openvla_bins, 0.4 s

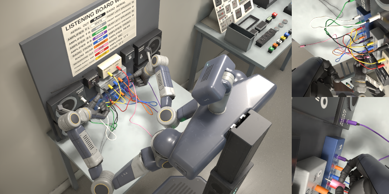R -94 -88 1776, -91 38 17, 26 21 94, 1, tips 18 35 106, 19 57 108, 6 45 62, -10 44 56, -22 42 50. L -185 3 1465, 53 -73 43, -16 -58 -80, 12, tips 18 -28 106, 17 -67 108, 6 -44 74, -10 -40 66, -21 -39 59. Base. Camera 1571, 2 -62 -79

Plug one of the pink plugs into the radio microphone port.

129 129 130 111 125 110 0 128 128 128 128 128 128 128 128 128 128 128 128 128 128 128 128 128 128 128 128 128 33 128 128 128 128 128 128 128 128 128 128 128 128 128 128 128 128 128 128
